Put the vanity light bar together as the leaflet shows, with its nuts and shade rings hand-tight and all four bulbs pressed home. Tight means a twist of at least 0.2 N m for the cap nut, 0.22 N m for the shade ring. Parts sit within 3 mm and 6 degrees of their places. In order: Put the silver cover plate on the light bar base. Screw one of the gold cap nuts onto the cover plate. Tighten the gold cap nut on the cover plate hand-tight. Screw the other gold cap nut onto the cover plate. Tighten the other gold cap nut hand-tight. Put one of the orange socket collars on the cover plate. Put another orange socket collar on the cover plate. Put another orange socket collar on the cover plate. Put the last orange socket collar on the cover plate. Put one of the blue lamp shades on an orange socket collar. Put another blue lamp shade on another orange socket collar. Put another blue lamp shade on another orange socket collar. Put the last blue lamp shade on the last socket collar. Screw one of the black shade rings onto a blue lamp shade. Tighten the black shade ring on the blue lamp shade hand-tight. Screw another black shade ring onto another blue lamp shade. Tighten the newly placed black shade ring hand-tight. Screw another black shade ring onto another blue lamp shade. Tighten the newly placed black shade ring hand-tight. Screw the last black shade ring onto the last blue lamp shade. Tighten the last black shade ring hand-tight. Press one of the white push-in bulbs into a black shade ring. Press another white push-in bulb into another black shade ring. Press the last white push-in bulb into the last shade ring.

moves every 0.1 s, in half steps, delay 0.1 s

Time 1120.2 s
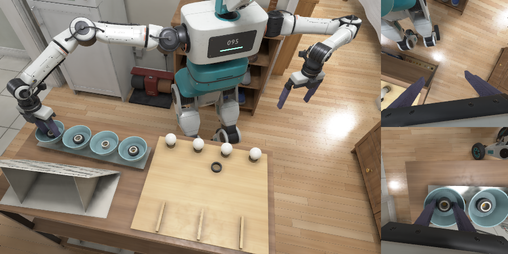C552 R356720405503600499599497485054e408626458 L620695438498600503593501537128e674633493

R502502501500394500500
R500500500500394500500
R500500500500394500500
R500502500500394500500
R500502500500394500500e499510510
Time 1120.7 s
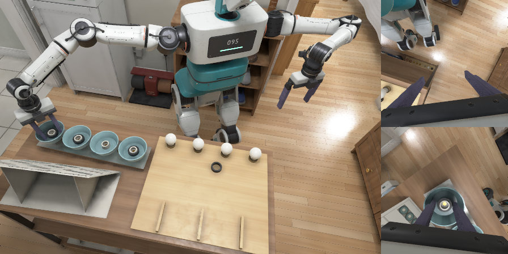C552 R358720404503600502564497576054e407627458 L620695438498600503593501537128e674633493

R500500500500394500500
R500500500500394500500
R500500500500394500500
R500500500498396499500
R500500500498396499500
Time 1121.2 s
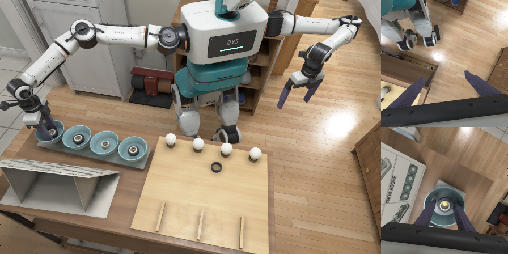C552 R360720404500600503469497595054e407629459 L620695438498600503593501537128e674633493

R500498500500394500500e498510506
R500498500500394500500
R500500500500394500500
R498500499500394500500
R500500500500394500500
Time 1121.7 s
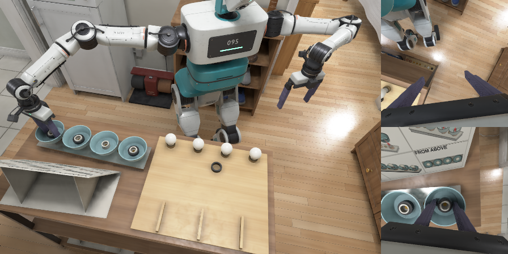C552 R361720406498600502403497523054e407631460 L620695438498600503593501537128e674633493

R500500500500394500500
R498500499500396500500e499510504
R500500500500396500500
R500500500500394500500
R499500502500394500500
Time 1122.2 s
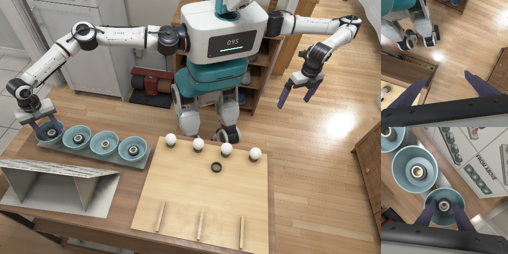C552 R360720408497600499429497430054e406632461 L620695438498600503593501537128e674633493

R500500500500394500500
R501500498500394500500
R500500500500394500500e498508501
R500500500501394498500
R500500500500402500460
